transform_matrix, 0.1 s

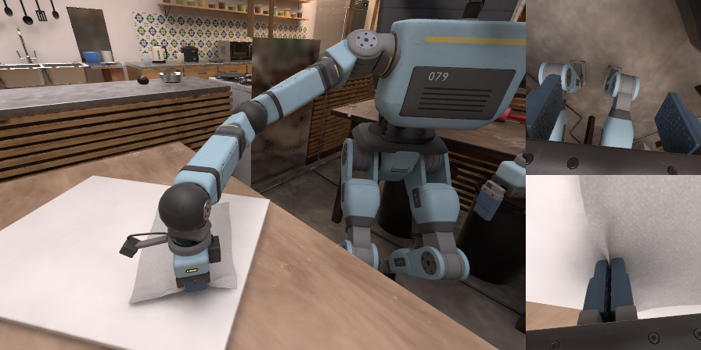R 642 -673 837, 0 0 -100, -95 -31 0, 3. L 509 -51 947, 0 0 -100, 0 -100 0, 94. Camera 950 -541 1244, -88 -4 -48, -6 100 3
right matrix: 0.315 -0.949 0.000 0.642 -0.949 -0.315 -0.003 -0.673 0.003 0.001 -1.000 0.837; gripper: 0.003
left matrix: 1.000 0.001 0.000 0.509 0.001 -1.000 0.000 -0.051 0.000 0.000 -1.000 0.947; gripper: 0.094

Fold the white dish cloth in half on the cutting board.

right matrix: 0.306 -0.951 0.040 0.635 -0.952 -0.305 0.016 -0.677 -0.003 -0.043 -0.999 0.843
left matrix: 1.000 0.001 0.000 0.508 0.001 -1.000 0.000 -0.052 0.000 0.000 -1.000 0.947
